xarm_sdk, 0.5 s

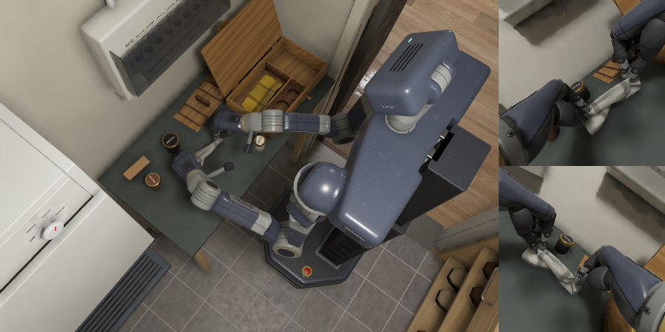R 472 129 929, 25 19 -95, 92 24 29, 0, tips 13 40 126, 21 51 126, 4 51 126, -12 47 122, -28 49 109. L 483 256 914, 24 -22 -94, -93 23 -29, 0, tips 14 -38 125, 23 -50 126, 4 -50 126, -13 -47 121, -27 -49 109. Base. Camera 65 541 2120, 20 -30 -93, -79 -61 3
right.set_servo_cartesian([471.9, 128.9, 929.1, 162.8, -6.7, 106.8])
right.set_gripper_position(0)
right.move_thumb(13.4, 39.8, 125.8)
right.move_index(21.3, 50.7, 125.7)
right.move_middle(4.0, 51.4, 125.7)
right.move_ring(-12.3, 47.0, 121.9)
right.move_little(-27.7, 49.1, 109.4)
left.set_servo_cartesian([482.6, 256.0, 913.7, -162.8, -8.7, -106.7])
left.set_gripper_position(0)
left.move_thumb(14.2, -38.2, 125.4)
left.move_index(22.8, -49.7, 125.5)
left.move_middle(4.1, -50.1, 126.1)
left.move_ring(-12.7, -46.7, 121.2)
left.move_little(-27.5, -49.0, 109.2)
base.move(0.0, 0.0, 0.0)

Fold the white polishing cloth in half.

right.set_servo_cartesian([442.9, 128.6, 909.1, 161.3, -6.5, 106.9])
right.move_thumb(17.7, 65.6, 115.8)
right.move_index(19.9, 39.4, 120.9)
right.move_middle(4.4, 45.4, 122.9)
right.move_ring(-12.3, 47.2, 121.9)
right.move_little(-27.7, 49.8, 109.4)
left.set_servo_cartesian([454.2, 256.0, 899.6, -161.3, -8.6, -106.9])
left.move_thumb(16.5, -53.2, 120.6)
left.move_index(19.9, -40.7, 122.4)
left.move_middle(4.6, -45.5, 124.0)
left.move_ring(-12.7, -46.6, 121.2)
left.move_little(-27.1, -49.4, 109.1)
base.move(-0.1, 0.2, 0.0)
